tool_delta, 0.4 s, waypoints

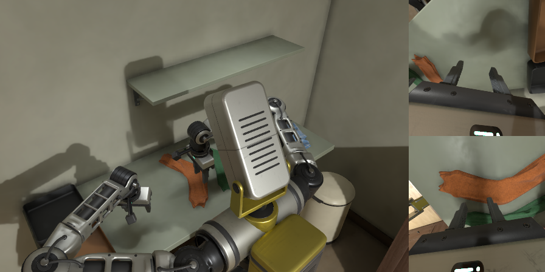R -12 848 887, 3 100 9, -54 -6 84, 45. L -215 832 716, 2 94 34, -100 1 4, 60. Base. Camera 917, 0 60 80, 100 0 0

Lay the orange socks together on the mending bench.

R546439514499505553496
